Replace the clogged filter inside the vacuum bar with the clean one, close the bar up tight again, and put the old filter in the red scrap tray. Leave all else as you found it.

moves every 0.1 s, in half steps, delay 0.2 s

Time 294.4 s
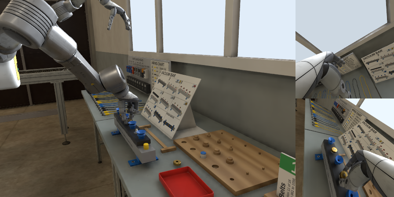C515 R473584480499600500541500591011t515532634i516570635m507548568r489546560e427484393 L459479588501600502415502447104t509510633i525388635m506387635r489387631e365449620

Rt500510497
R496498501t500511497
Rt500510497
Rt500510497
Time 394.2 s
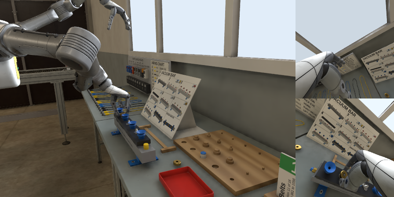C515 R463584506499600499594501533010t516533634i516571635m507547570r489545562e445502414 L459479588501600502415502447104t509510633i525388635m506387635r489387631e365448620

R497496502503412501500t501511498m500501498r500501499
R497496502501420502500t501511497m500501499e492452488
R497496502502434503500t501511497
R498496501502450503500t501511497
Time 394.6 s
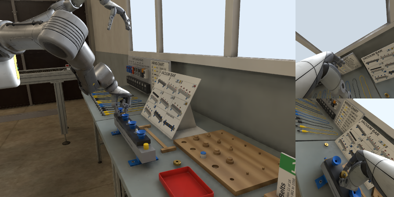C515 R463584506500600498557501582011t516533634i516571635m507548568r489546560e441492407 L459479588501600502415502447104t509510633i525388635m506387635r489387631e365448620

R498496501503468501500t501511497
Rt501511497
R497498502t500511497
Rt500512497
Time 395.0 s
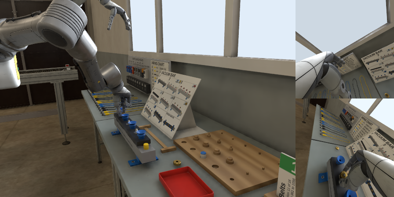C515 R463584506500600500534500594011t516532634i516571635m507548568r489546560e441487407 L459479588501600502415502447104t509510633i525388635m506387635r489387631e365448620

Rt500511497
Rt500506499i501495499
Rt500501500i500501500
Rt500499500
Ri500501500
Rt500500499i500501500
Rt500500499i500502500
Rt500497500i500504500
Rt499496500i500503500
Ri500501500
